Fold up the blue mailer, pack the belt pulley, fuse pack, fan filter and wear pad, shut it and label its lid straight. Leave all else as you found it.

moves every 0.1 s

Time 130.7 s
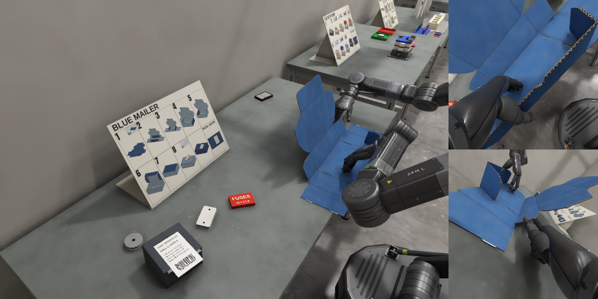C537 R635695558481595476442469425000t555604574i526643597m505540564r490538559l476537554e712650540 L627687464513598486565481426071t520482627i521396625m504397624r487393622l472396602e590648390

R512494488
R512494488
R511494488
R510494487
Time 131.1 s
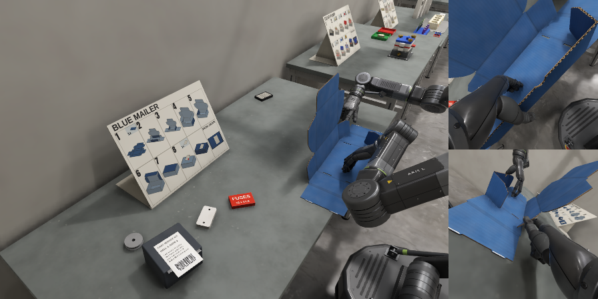C537 R640693553481595476442469425000t555604574i525642598m505540564r490538559l476537554e721652540 L627687464513598486565481426071t520482627i521396625m504397624r487393622l472396602e590648390

R509494485
R507494484
R504494483
R500495482
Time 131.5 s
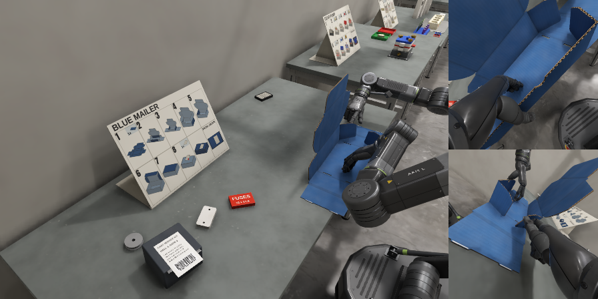C537 R643691547481595476442469425000t555604574i525642598m505540564r490538559l476537554e727654539 L627687464513598486565481426071t520482627i521396625m504397624r487393622l472396602e590648390

R497495482499501500500
R495495483500502500500
R494495484500502500500
R491496485500503500500
